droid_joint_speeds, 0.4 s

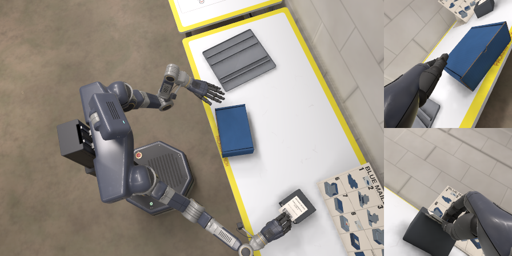R joints 48 52 9 42 87 -73 -88, 628 -526 884, 80 28 -53, 50 17 85, 0, tips 15 44 123, 21 55 125, 5 56 124, -13 54 121, -27 53 109. L joints 14 40 -8 120 38 -110 -11, 468 137 927, 19 -13 -97, -80 56 -23, 26, tips 56 -104 74, 26 -140 101, 4 -150 106, -17 -145 97, -40 -121 88. Torso joints 443. Base. Camera 350 -515 2353, 0 34 -94, 95 -30 -10

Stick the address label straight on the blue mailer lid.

[0.08, -0.03, 0.07, 0.33, 0.05, -0.12, 0.28, 1.00, 0.001, 0.004, -0.002, 0.001, -0.002, 0.000, 0.000, 0.000, 0.000, 0.002, 0.003, 0.002, 0.000, 0.000, 0.000, 0.00, 0.00, 0.00, -0.02, 0.00, 0.01, -0.01, 0.73, 0.000, 0.000, 0.000, 0.000, 0.000, 0.000, 0.000, 0.000, 0.000, 0.000, 0.000, 0.000, 0.000, 0.000, 0.000, 0.000, -0.001, 0.000, -0.005]
